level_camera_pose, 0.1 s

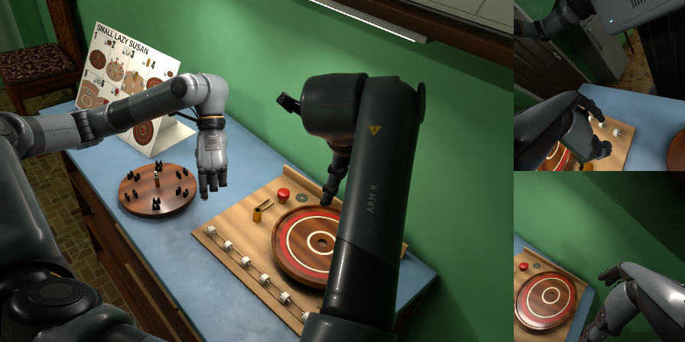R 176 439 485, 0 100 0, 80 0 60, 96, tips 17 -13 122, 29 106 123, 6 107 125, -18 107 121. L -87 642 683, 0 100 0, -17 0 99, 20, tips 17 -21 123, 26 -72 125, 6 -44 75, -13 -40 67. Base. Camera 776, 3 65 76, 100 -4 0
R544610371500600500580500560096t500500500i500500500m500500500r500500500 L478660421500600500483500599020t500500500i500500500m500500500r500500500 B500500500

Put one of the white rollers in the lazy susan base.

L479664417500600500499500600020m500501500
